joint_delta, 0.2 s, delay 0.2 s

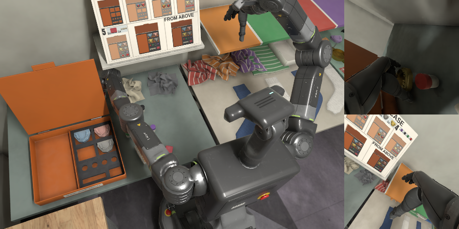R joints 129 30 -68 82 -96 111 -130, 471 -150 1306, 0 0 -100, 100 0 0, 96, tips 15 -12 123, 21 106 124, 4 106 125, -13 107 122, -28 104 102. L joints 83 16 -91 14 48 -89 74, 612 441 819, -36 13 -92, -23 -97 -4, 65, tips 15 8 124, 15 -101 125, 6 -44 74, -10 -40 66, -21 -39 60. Torso joints 250. Base. Camera -132 360 1901, 46 -23 -86, -34 -94 7

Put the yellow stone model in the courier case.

Rt500500500 L498498500495500502499495t500496500i500504500m500500501r500500499l500500500 B500500500
